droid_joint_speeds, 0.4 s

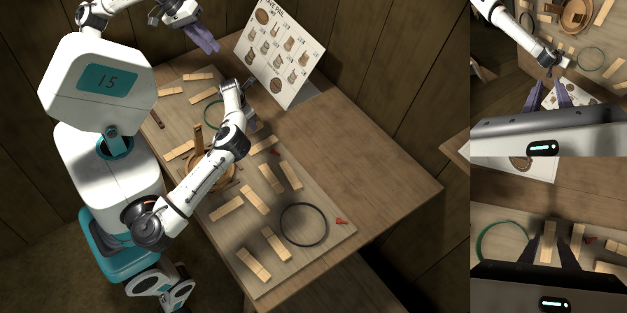R joints 107 -12 -121 61 -76 61 67, 576 89 70, 34 2 -94, 5 -100 0, 46. L joints 130 53 -84 96 -63 84 -98, 476 173 424, 43 -45 -78, -35 71 -61, 30. Torso joints 380. Base. Camera 2 -705 1299, 30 47 -83, 84 -54 0

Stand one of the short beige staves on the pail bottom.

[-0.18, 0.01, 0.03, -0.02, -0.20, -0.03, 0.06, 0.64, 0.00, 0.00, 0.00, 0.01, 0.00, 0.00, 0.00, 0.76, 0.002, 0.000, 0.000, 0.000]
